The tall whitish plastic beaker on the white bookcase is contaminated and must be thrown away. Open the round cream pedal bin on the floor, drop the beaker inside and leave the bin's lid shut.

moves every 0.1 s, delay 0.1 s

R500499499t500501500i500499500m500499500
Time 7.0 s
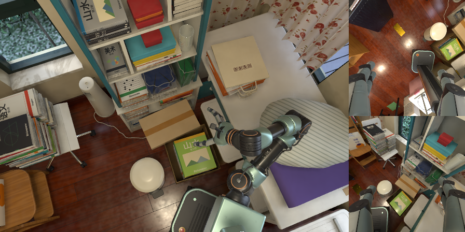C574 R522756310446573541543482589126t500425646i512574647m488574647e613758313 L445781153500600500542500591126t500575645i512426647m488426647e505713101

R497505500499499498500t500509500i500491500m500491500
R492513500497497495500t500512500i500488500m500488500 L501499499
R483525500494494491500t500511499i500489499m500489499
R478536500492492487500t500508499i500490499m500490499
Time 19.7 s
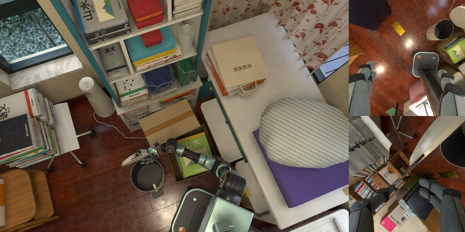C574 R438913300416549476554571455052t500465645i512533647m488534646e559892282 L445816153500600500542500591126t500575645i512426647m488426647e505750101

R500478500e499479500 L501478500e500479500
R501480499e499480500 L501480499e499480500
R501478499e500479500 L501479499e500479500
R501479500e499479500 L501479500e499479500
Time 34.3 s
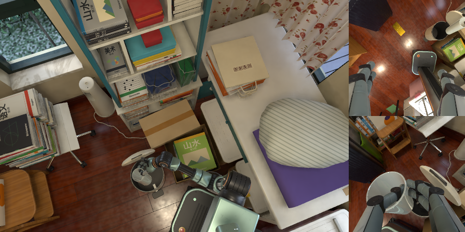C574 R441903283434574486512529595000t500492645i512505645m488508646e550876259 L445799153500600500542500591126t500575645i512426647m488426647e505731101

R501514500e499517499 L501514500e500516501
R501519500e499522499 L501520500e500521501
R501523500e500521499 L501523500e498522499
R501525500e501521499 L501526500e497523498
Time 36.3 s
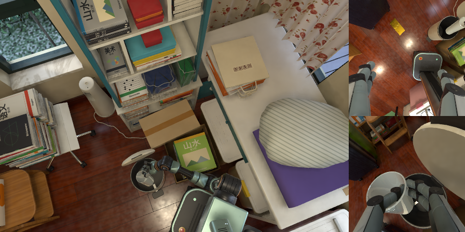C574 R441946283434574486512529595000t500492645i512505645m488508646e551917258 L445841153500600500542500591126t500575645i512426647m488426647e505773100

hold
hold
hold
R503509503
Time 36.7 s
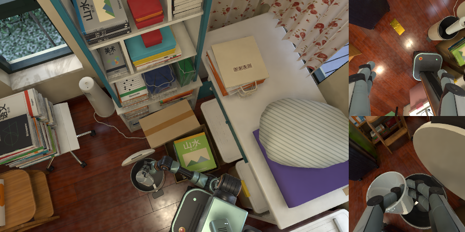C574 R441946283434574486512529595000t500492645i512505645m488508646e550918258 L445841153500600500542500591126t500575645i512426647m488426647e505773101

R506519506
R506529506
R505536505
R504540503500500499500
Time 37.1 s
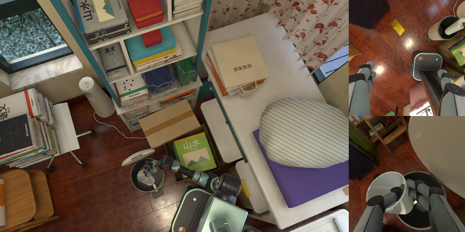C574 R442953284434574486512529595000t500492645i512505645m488508646e553918260 L445841153500600500542500591126t500575645i512426647m488426647e505773100

R502541501
R501540500
R501540500
R501539500
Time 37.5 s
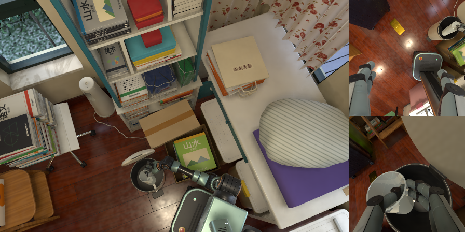C574 R443971285435574486512529595000t500492645i512505645m488508646e553918261 L445841153500600500542500591126t500575645i512426647m488426647e505773100

R501537500
R501534500
R501531500
R500523500
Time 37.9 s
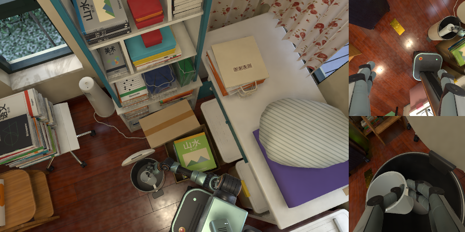C574 R443988285435574486512529595000t500492645i512505645m488508646e549917262 L445841153500600500542500591126t500575645i512426647m488426647e505773100

R501516500
R501507500
R501502500
hold
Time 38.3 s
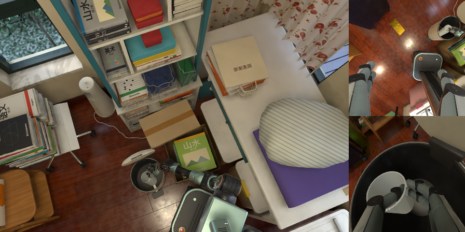C574 R443996285435574486512529595000t500492645i512505645m488508646e546917263 L445841153500600500542500591126t500575645i512426647m488426647e505773100

hold
hold
hold
R500499500
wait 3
R500499500t500508496i500493497m500493497
Rt500500501i500499500m500499500
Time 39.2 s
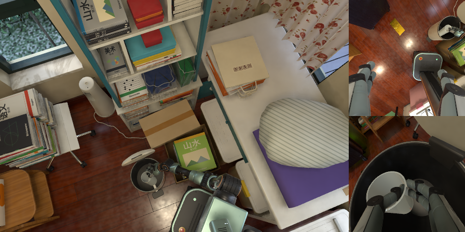C574 R443996285435574486512529595000t500492645i512505645m488508646e546917263 L445841153500600500542500591126t500575645i512426647m488426647e505773100

Rt500499500i500502500m500501500
Rt500498500i500503500m500502500
Rt500497499i500504500m500503499
Rt500492499i500509500m500507499
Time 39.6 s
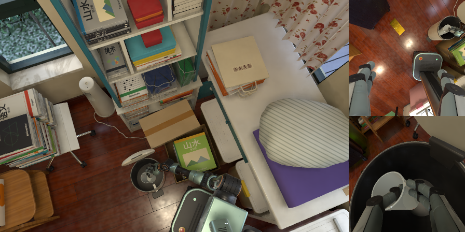C574 R443996285435574486512529595002t500489646i512507645m488511647e545917263 L445841153500600500542500591126t500575645i512426647m488426647e505773100

Rt500483500i500517501m500516500
Rt500486500m500513500
Rt500492500i500510501
Rt500498500m500503500
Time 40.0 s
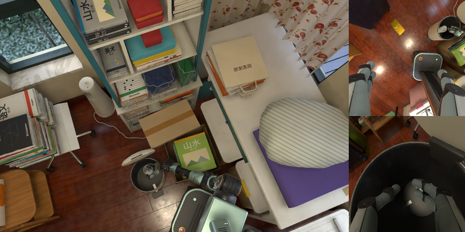C574 R443996285435574486512529595030t500475645i512521646m488523646e545917264 L445841153500600500542500591126t500575645i512426647m488426647e505773100

Ri500502500
hold
hold
hold
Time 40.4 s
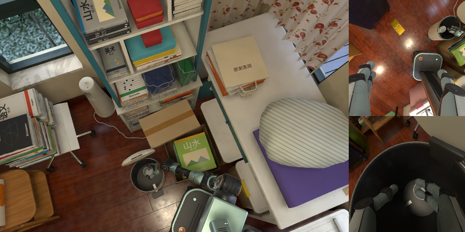C574 R443996285435574486512529595036t500473645i512525646m488526646e546917264 L445841153500600500542500591126t500575645i512426647m488426647e505773100

R500489500t500491500i500509500m500509500
R501478500t500483500i500518500m500518500
R505469498500498498500t500476500i500524500m500524500
R509463497500494495500t500477500i500527500m500527500
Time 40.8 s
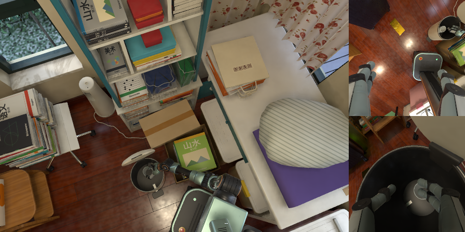C574 R443992285435574486512529595051t500465645i512533647m488534646e548917263 L445841153500600500542500591126t500575645i512426647m488426647e505773100

R511460494499487492500t500477500i500522500m500526500
R510459490498482490500t500482500i500518500
R501452489499483493500
R492447490500486498500
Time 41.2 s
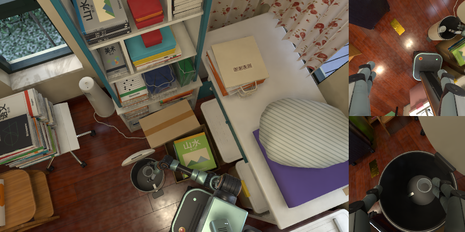C574 R447975282446580475500529596111t500436646i512563647m488565647e550917264 L445841153500600500542500591126t500575645i512426647m488426647e505773100

R486447491500488502500
R484445491500490504500t500499500
R485447492500492505500
R485447493501492507500
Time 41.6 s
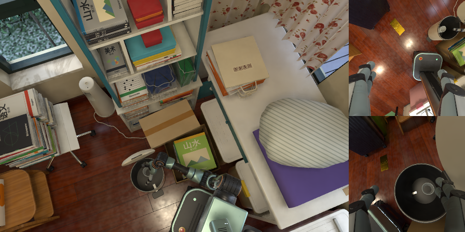C574 R442953278450580467483528594119t500431646i512568647m488567647e543916265 L445841153500600500542500591126t500575645i512426647m488426647e505773101

R485446493501492508500
R487445493501493508500
R488445493502494508500
R489445494503494509500
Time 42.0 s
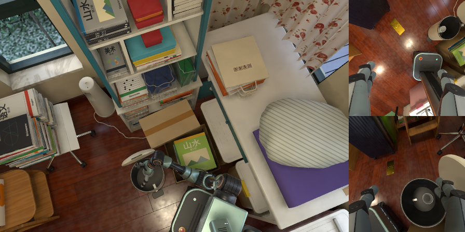C574 R436930275446575463470524592120t500431646i512568647m488567647e535914266 L445841153500600500542500591126t500575645i512426647m488426647e505773100

R491445495503494510500
R492446496503494511500
R493443498504495512500
R493446502505496511500
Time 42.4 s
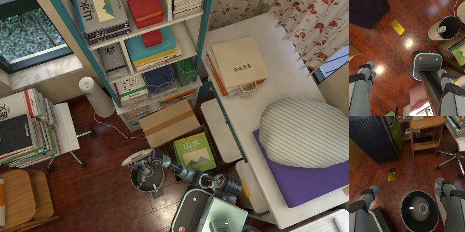C574 R431906273438569462459514590120t500431646i512568647m488567647e527911267 L445841153500600500542500591126t500575645i512426647m488426647e505773100

R492450513507497510500
R491463526508499509500
R492485539507502505500
R494507547505506499500
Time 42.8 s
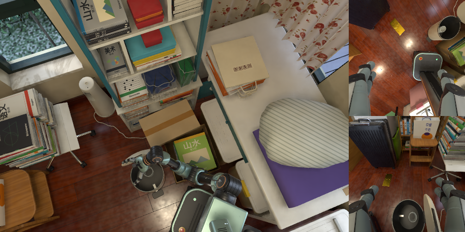C574 R428886278430563465454498589120t500431646i512568647m488567647e520905275 L445841152500600500542500591126t500575645i512426647m488426647e505773100

R498522549504507496500
R502528547504508495500
R506531544503508494500
R508531542503508493500
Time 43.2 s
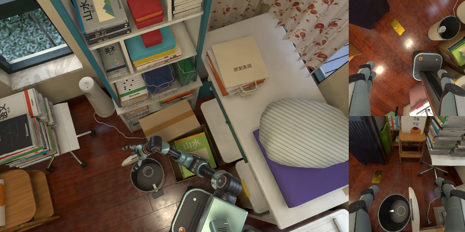C574 R426894299431568476462494592120t500431646i512568647m488567647e525903289 L445841153500600500542500591126t500575645i512426647m488426647e505773100

R511532542503508493500
R514532541502507493500
R517532542502507493500
R518530541503508493500
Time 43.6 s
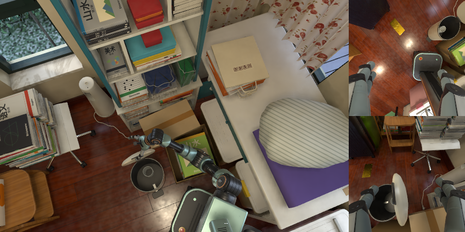C574 R430908317436576486472494596120t500431646i512568647m488567647e532901297 L445841153500600500542500591126t500575645i512426647m488426647e505773100

R517531536503507494500
R513531528502506495500
R504532514502504497500
R496532499
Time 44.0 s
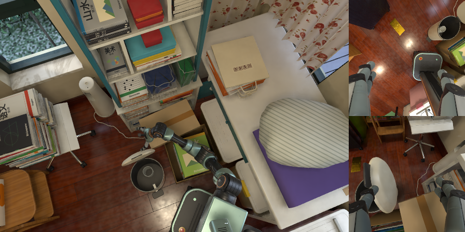C574 R437922333442582494481493598120t500431646i512568647m488567647e537900302 L445841153500600500542500591126t500575645i512426647m488426647e505773100

R498524484
R506513475
R512506469
R514505468501500500500
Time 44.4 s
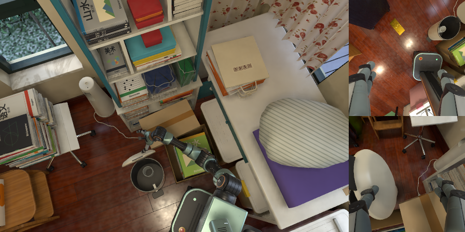C574 R437933328443582496482493598119t500431646i512568647m488567647e539905296 L445841153500600500542500591126t500575645i512426647m488426647e505773100

R514506469 L501499500
R514506471
R516504470
R519499470501500500500
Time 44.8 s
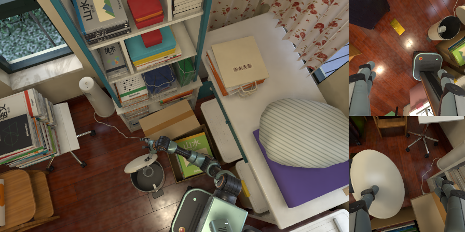C574 R443935315443582497483491598119t500431646i512568647m488567647e546911287 L445841153500600500542500591126t500575645i512426647m488426647e505773101

R524487472
R528474476
R528465483
R525461492
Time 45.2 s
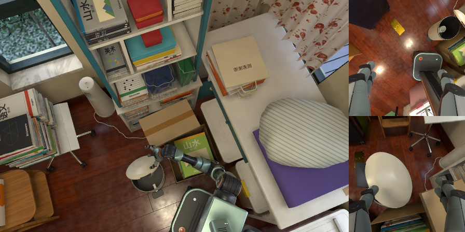C574 R453930303443582498483490598120t500431646i512568647m488567647e555914281 L445841153500600500542500591126t500575645i512426647m488426647e505773101

R521464497499499500500
R516469500
R512477501
R508484500
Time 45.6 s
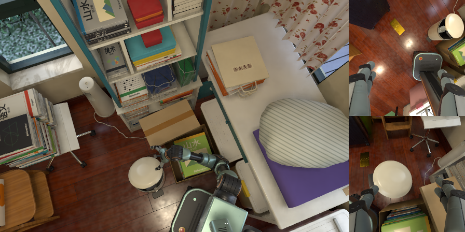C574 R462916301443582498482491598120t500431646i512568647m488567647e562910291 L445841153500600500542500591126t500575645i512426647m488426647e505773101

R504491500
hold
hold
hold
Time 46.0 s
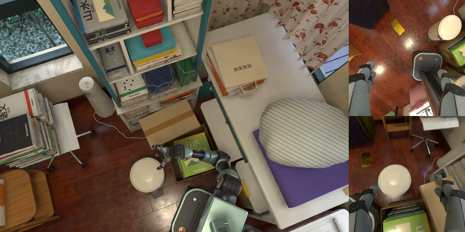C574 R464911301443582497482491598120t500431646i512568647m488567647e563908296 L445841153500600500542500591126t500575645i512426647m488426647e505773101

hold
hold
hold
hold
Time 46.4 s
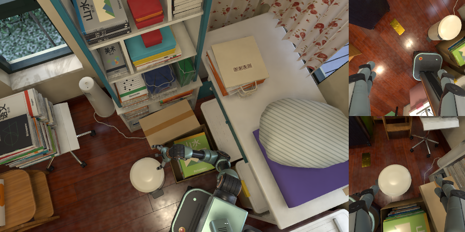C574 R464911301443582497482491598120t500431646i512568647m488567647e563908296 L445841153500600500542500591126t500575645i512426647m488426647e505773101

hold
hold
hold
hold
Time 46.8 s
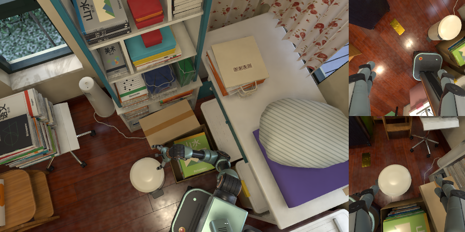C574 R464911301443582497482491598120t500431646i512568647m488567647e563908296 L445841153500600500542500591126t500575645i512426647m488426647e505773101

done
